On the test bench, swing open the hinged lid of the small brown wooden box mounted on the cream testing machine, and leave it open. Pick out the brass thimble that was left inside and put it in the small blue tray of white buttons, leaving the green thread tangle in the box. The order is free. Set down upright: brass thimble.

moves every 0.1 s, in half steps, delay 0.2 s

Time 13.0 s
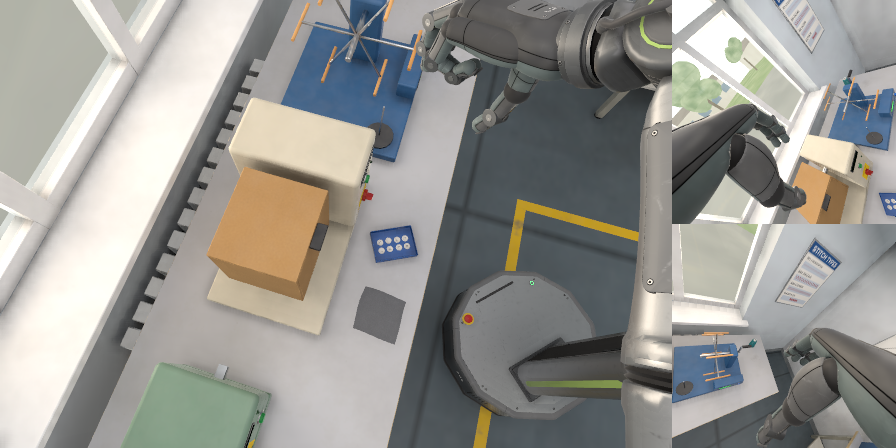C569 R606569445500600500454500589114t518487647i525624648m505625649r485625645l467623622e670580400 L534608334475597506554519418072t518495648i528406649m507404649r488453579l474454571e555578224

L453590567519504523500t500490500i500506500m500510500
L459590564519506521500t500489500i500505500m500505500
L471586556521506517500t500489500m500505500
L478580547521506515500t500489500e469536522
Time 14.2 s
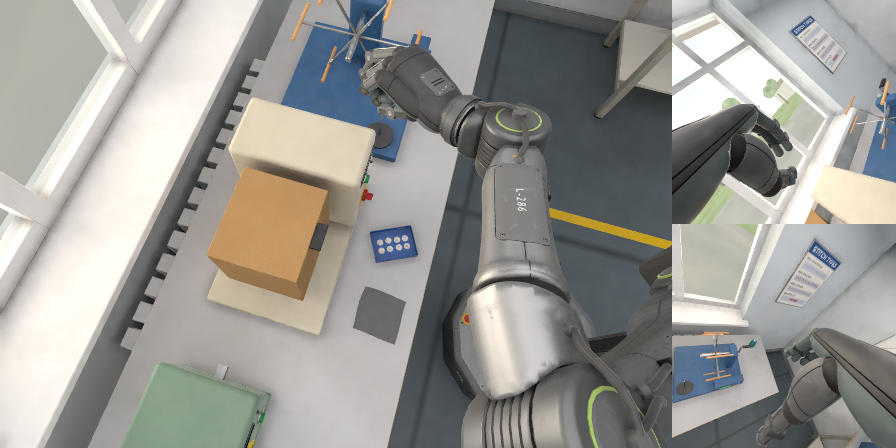C569 R606569444500600500454500589114t518487647i525624648m505625649r485625645l467623622e670580400 L518644357453581533541554427027t518466648i528422649m507422649r488452578l475454571e541586238

L496568498520502505500
L498566494522500505500
L499564490522500505500
L501562486522500505500
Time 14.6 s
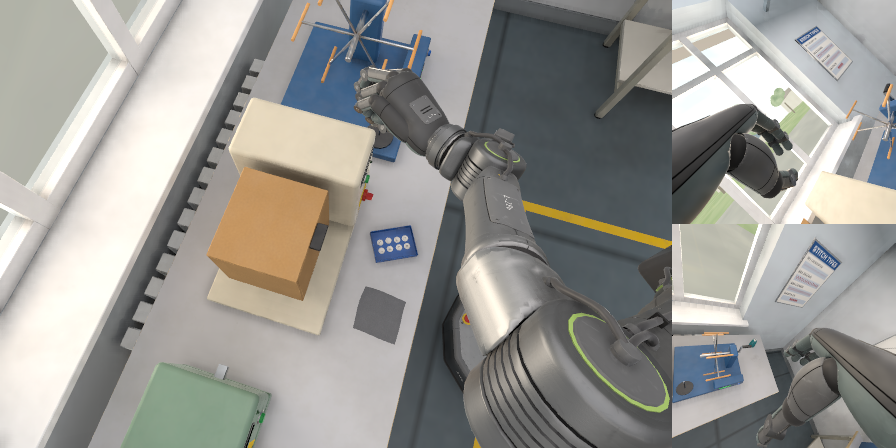C569 R606569444500600500454500589114t518487647i525624648m505625649r485625645l467623622e670579400 L516655359451576542538563432030t518468648i528421650m507420649r488452579l475454571e541582247

L503562480522498505500
L501562474522496507500
L496562466522494507500
L494562460522492509500
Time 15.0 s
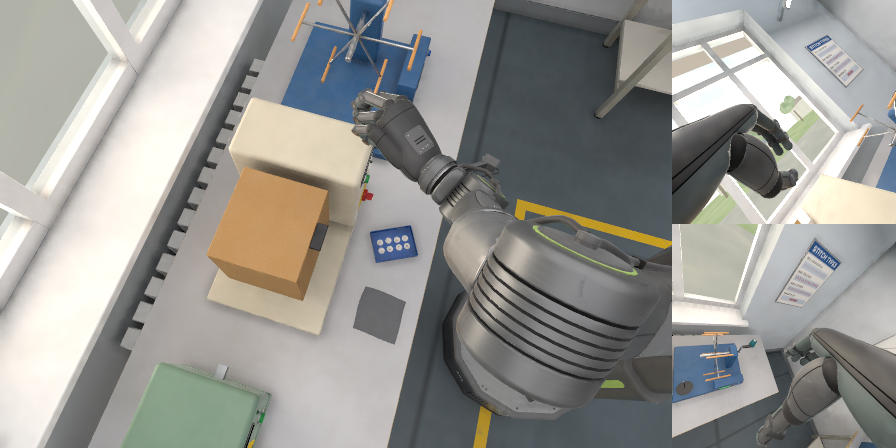C569 R606569444500600500454500589114t518487647i525624648m505625649r485625645l467623622e670580400 L515665357448568551537572441030t518468648i528421650m507420649r488452579l475454571e540580262

L493560450522488509500
L495552448519488509500
L498536460512490507500
L499518476506494506500
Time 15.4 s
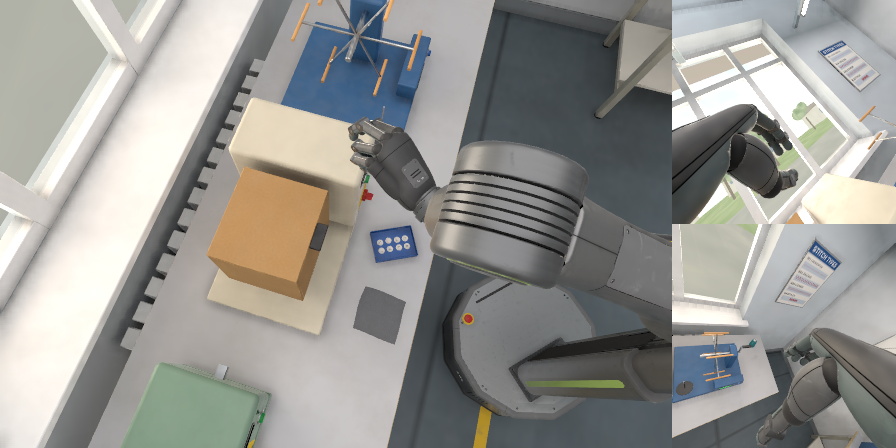C569 R606569444500600500454500589114t518487647i525624648m505625649r485625645l467623622e670580400 L513675351443560557536580452030t518468648i528421650m507420649r488452579l475454571e537585282

hold
L502498494
hold
hold
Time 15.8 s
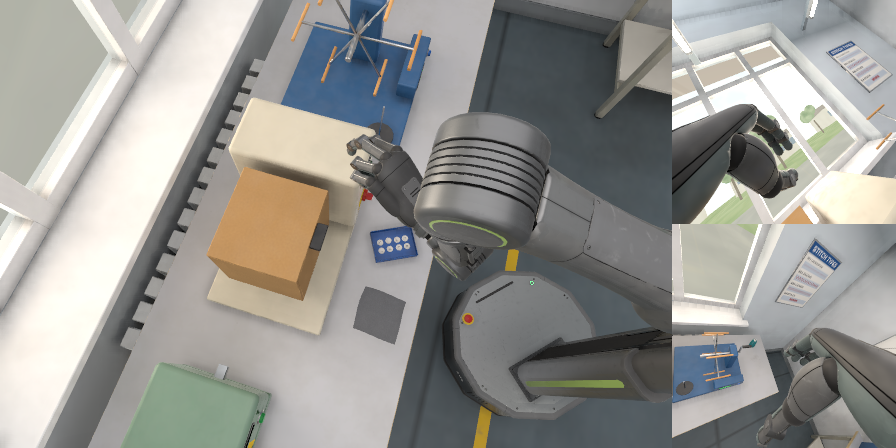C569 R606569444500600500454500589114t518487647i525624648m505625649r485625645l467623622e670580400 L513678348440556557535583456030t518468648i528421650m507420649r488452579l475454571e535591292

hold
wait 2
L506494498
hold
L506494496
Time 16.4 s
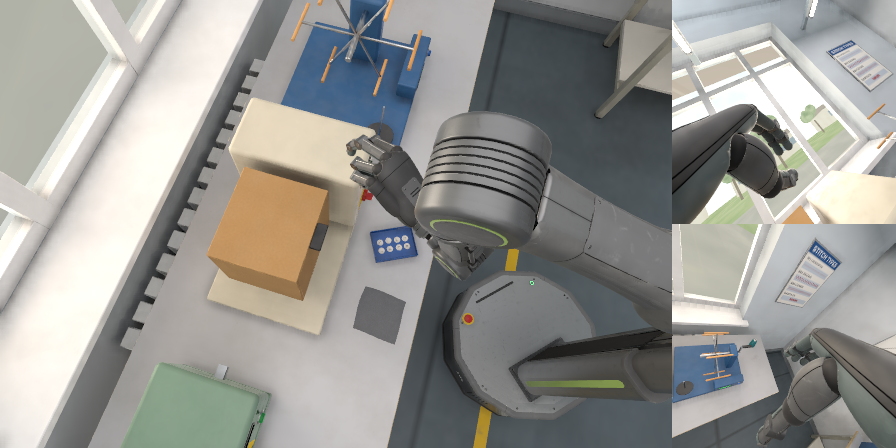C569 R606569444500600500454500589114t518487647i525624648m505625649r485625645l467623622e670580400 L513678348439556557535583456030t518468648i528421650m507420649r488452579l475454571e535591293

hold
hold
hold
L493496490496498498500
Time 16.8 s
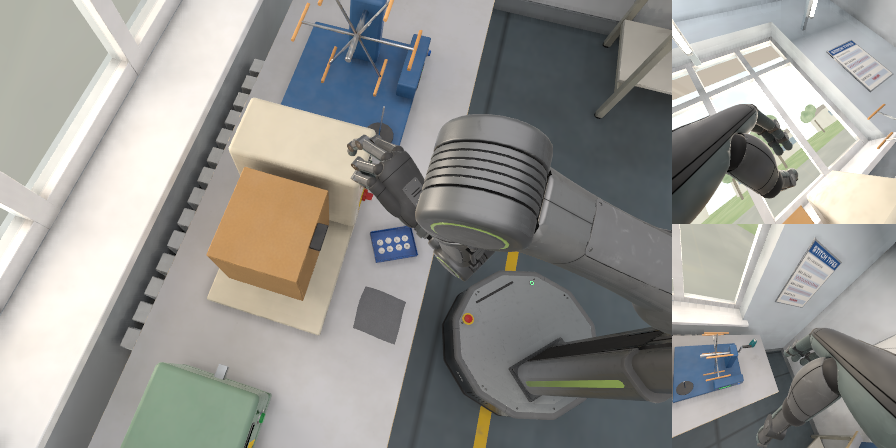C569 R606569444500600500454500589114t518487647i525624648m505625649r485625645l467623622e670579400 L513678347439556557535583456030t518468648i528421650m507420649r488452579l475454571e535591292

L483494481490496497500
L470494468490496495500
L466498458492498492500
L465500452500502494500
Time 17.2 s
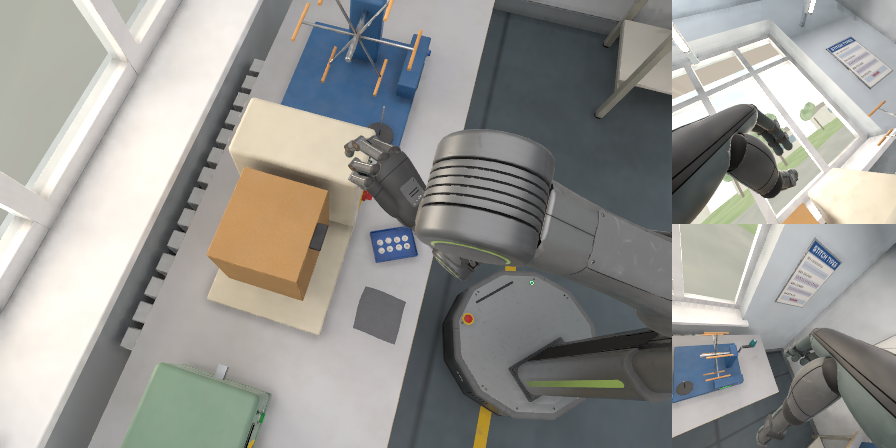C569 R606569445500600500454500589114t518487647i525624648m505625649r485625645l467623622e670579400 L511678346439558554536581454030t518468648i528421650m507420649r488452579l475454571e534590288

L467504450506504496500
L469504450512506497500
L473506449514506499500
L477506447518506501500e505604329
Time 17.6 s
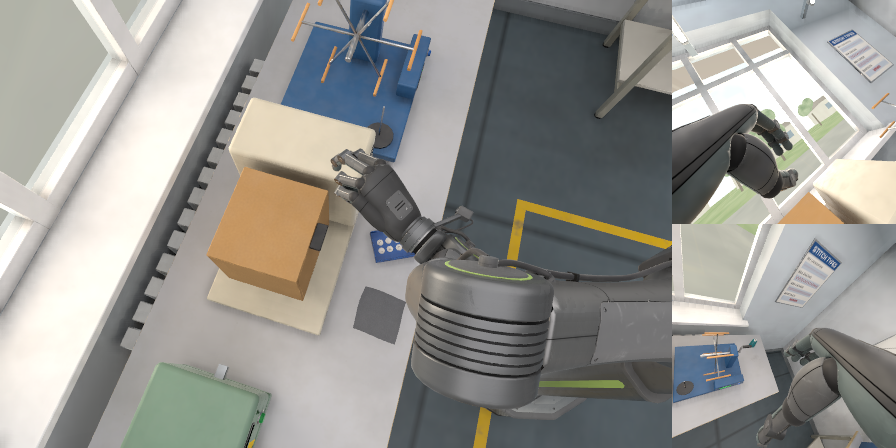C569 R606569444500600500454500589114t518487647i525624648m505625649r485625645l467623622e670579400 L506679339441560554539580454030t518468648i528421650m507420649r488452579l475454571e531594261

L481508443520504503500e510600355
L483510437520504505500e511572401
L486510427522504507500e512550431
L490510422522504509500
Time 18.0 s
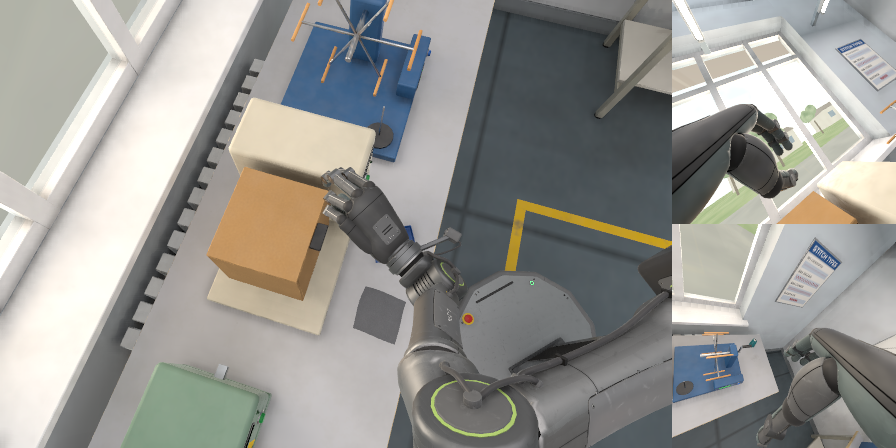C569 R606569444500600500454500589114t518487647i525624648m505625649r485625645l467623622e670579400 L501680332442555561538584460030t518468648i528421650m507420649r488452579l475454571e532608235

L494508420523504511500
L498512424521502513500
L502514428519498515500
L507518434517496517500
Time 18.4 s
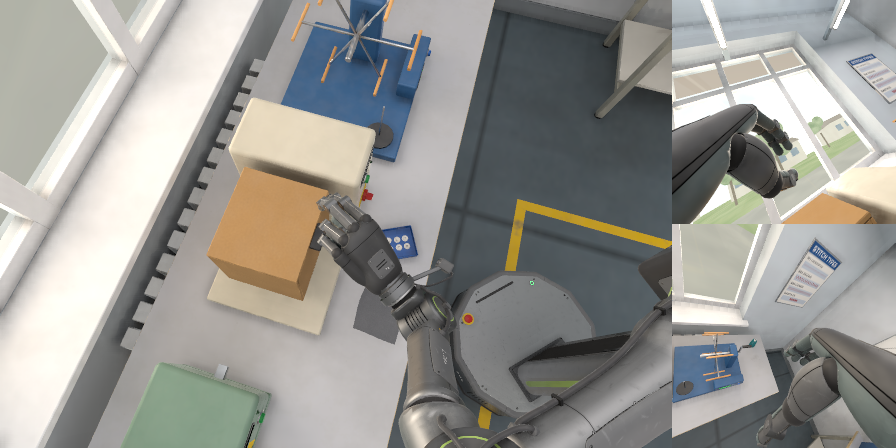C569 R606569445500600500454500589114t518487647i525624648m505625649r485625645l467623622e670580400 L499682321441544568533590470030t518468648i528421650m507420649r488452579l475454571e534618223

L509520441517492517500
L510528455515490517500
L510534467513486515500
L511540479511482515500
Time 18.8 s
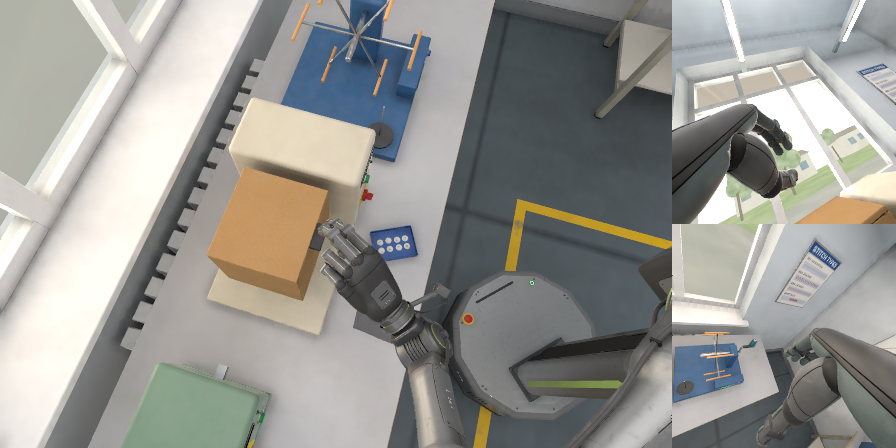C569 R606569444500600500454500589114t518487647i525624648m505625649r485625645l467623622e670579400 L499684311436532570525595479030t518468648i528421650m507420649r488452579l475454571e543636204

L513546489509480516500
L514552499509478514500
L514556507509476514500
L517562517509474512500
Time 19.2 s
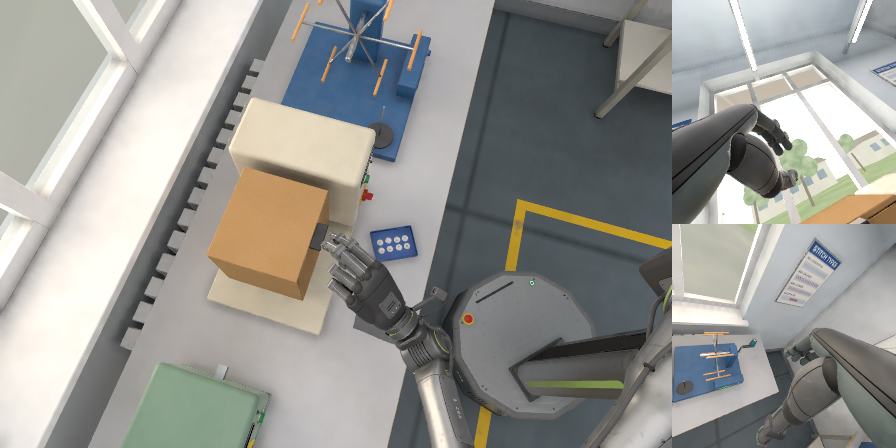C569 R606569444500600500454500589114t518487647i525624648m505625649r485625645l467623622e670579400 L500690307427522564518597487030t518468648i528421650m507420649r488452579l475454571e556664194

L517566525509472512500
L520570533509470512500
L518574541507468512500
L517580549507464514500
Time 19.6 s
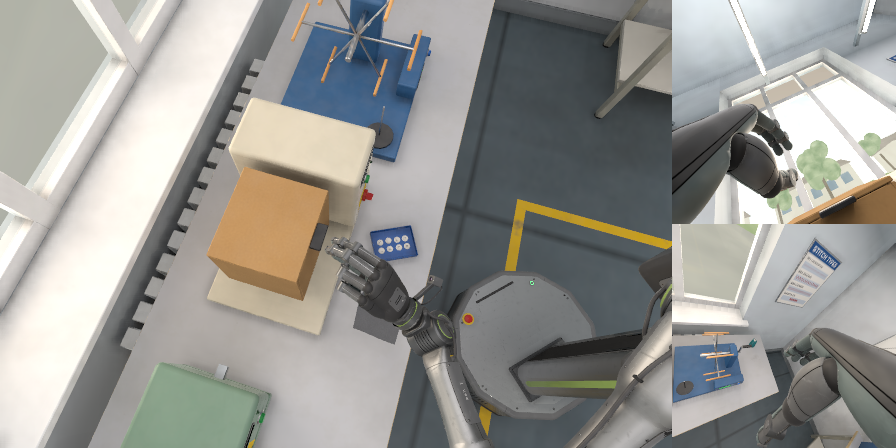C569 R606569444500600500454500589114t518487647i525624648m505625649r485625645l467623622e670579400 L502700309417514554513599494030t518468648i528421650m507420649r488452579l475454571e571695198

L513578551505464514500
L507572552503468512500
L504552540500478508500
hold
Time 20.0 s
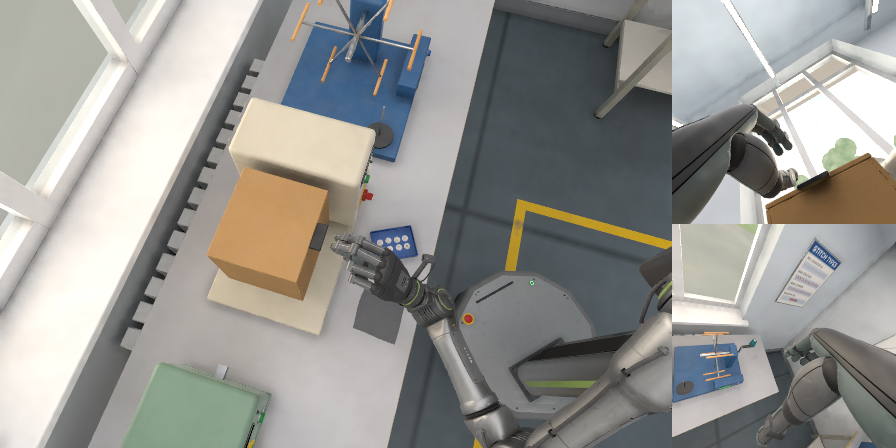C569 R606569444500600500454500589114t518487647i525624648m505625649r485625645l467623622e670579400 L503712316407505537505600499030t518468648i528421650m507420649r488452579l475454571e587723215

hold
L502502500500498500500
hold
hold
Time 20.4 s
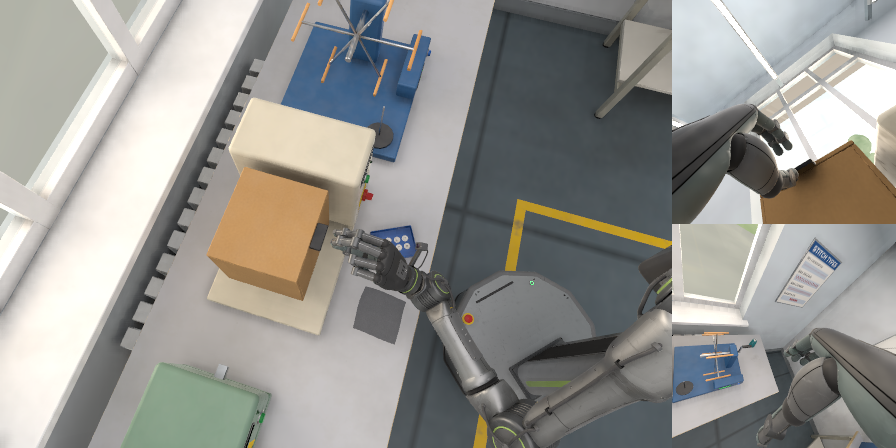C569 R606569445500600500454500589114t518487647i525624648m505625649r485625645l467623622e670579400 L503717320405503530503600499030t518468648i528421650m507420649r488452579l475454571e592732226

L486502507
L469508514
L457510518498500498500
L455510518t500499500i500504499m500502500
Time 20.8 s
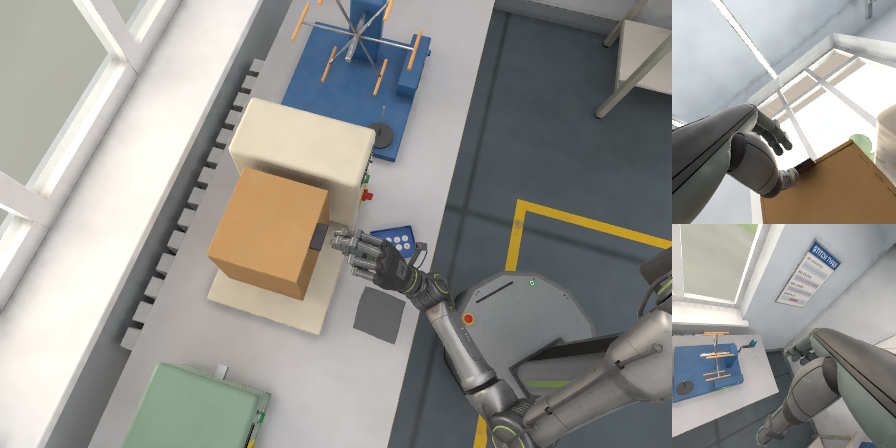C569 R606569444500600500454500589114t518487647i525624648m505625649r485625645l467623622e670579400 L502717320405503530503600499030t518468648i528421650m507420649r488452579l475454571e592733227

L459506516t500496500m500505500
L465502512500500500500t500492499i500505499m500503499r500500499l500500499
L476498507t499500500i500501500m500501500r500501500
Lt500500501m500501500r500501500
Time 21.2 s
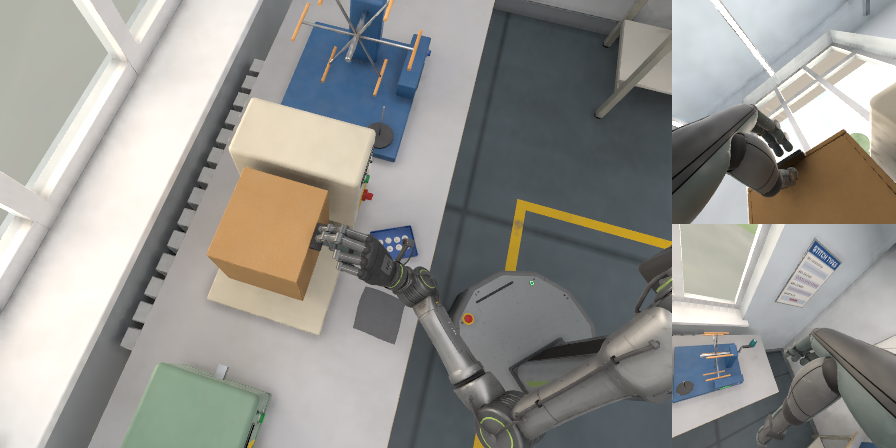C569 R606569444500600500454500589114t518487647i525624648m505625649r485625645l467623622e670579400 L494719323405504530504600498024t518466648i528424649m507423649r488452579l475454571e586732230

Lt501492498i499503499m500505499r500500499l500499499
Lt502484495i499508498m500509497r500500496l501500497
Lt502475491i498513496m499512495l501500497
Lt502477491i498512496m499511495r500500496l501499497
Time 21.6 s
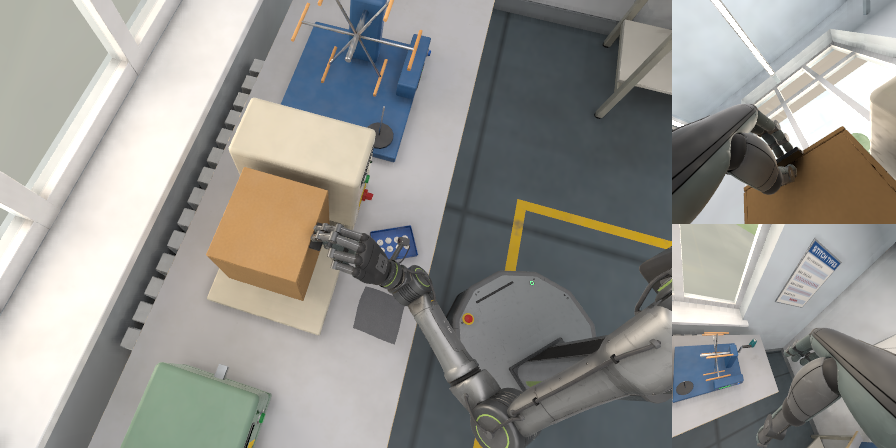C569 R607569444500600500454500589114t518487647i525624648m505625649r485625645l467623622e670579400 L492719324405504530504600499015t519459647i528427648m507427648r488453578l475453570e584732232

Li499510496m499509496r500500497l501499497
L504494498500500498500i499511496m500510496r500500497l500499497
L502478498498500492500t502479491i499512496m500511496r500499497l500500497
L500460500495500484500i498512496r500499497l500500497
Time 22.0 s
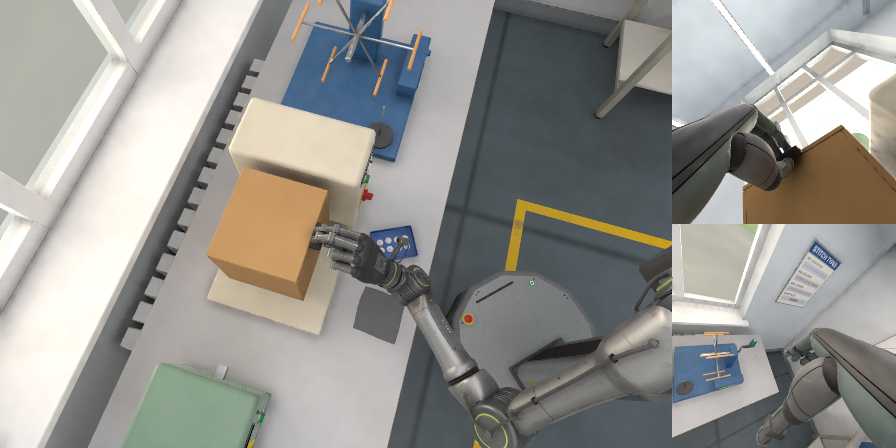C569 R606569444500600500454500589114t518487647i525624648m505625649r485625645l467623622e670579400 L492719324405504530504600499002t519452645i527432647m507432646r489453573l475453565e584732232

L496438500493500474500t502477490i498512496m499511496r500499497l500499497
L494424500490500466500
L490414503488500463500t502476490r499499498l500499499
L486412503486500463500
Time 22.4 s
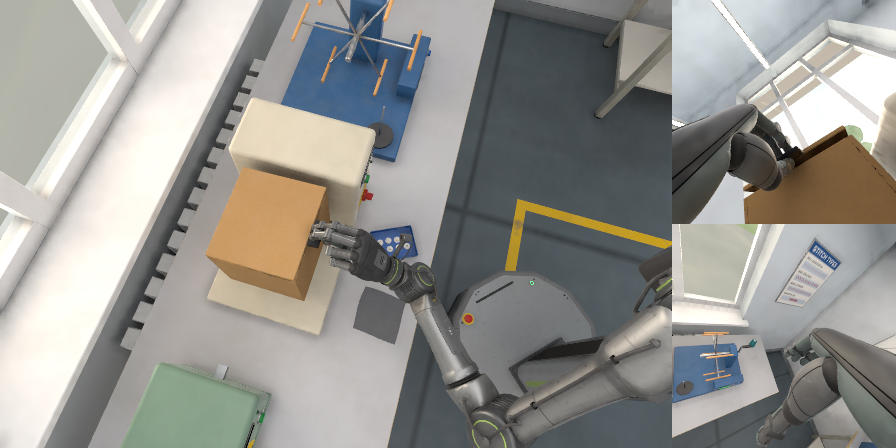C569 R606569445500600500454500589114t518487647i525624648m505625649r485625645l467623622e670579400 L491713324406516529515599496002t519453645i528433648m507433647r489452569l475452561e579727227

L484412505486500461500
L478414507486502461500m500511494r500498499l500499499
L474414507486500459500
L472416509486500461500
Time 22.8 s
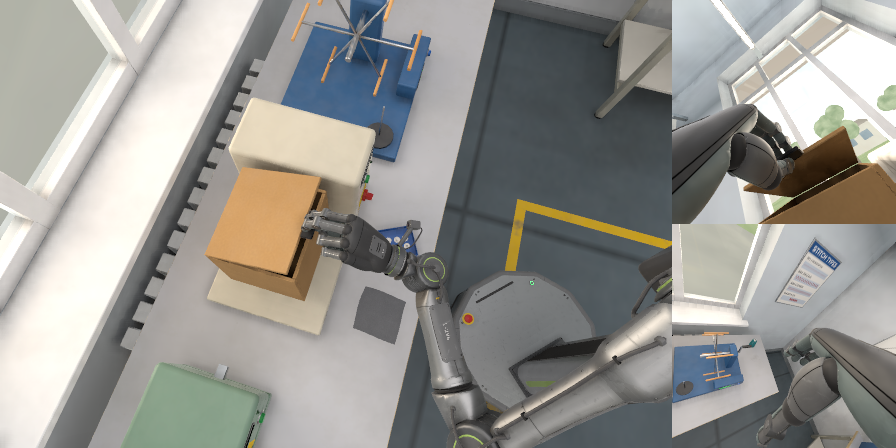C569 R606569444500600500454500589114t518487647i525624648m505625649r485625645l467623622e670579400 L488701325411537528535593490001t520452645i528433648m507433647r488450567l474451561e563712222

L469420512486500461500
L469422512486500463500
L465422512486500463500
L463424512486500463500
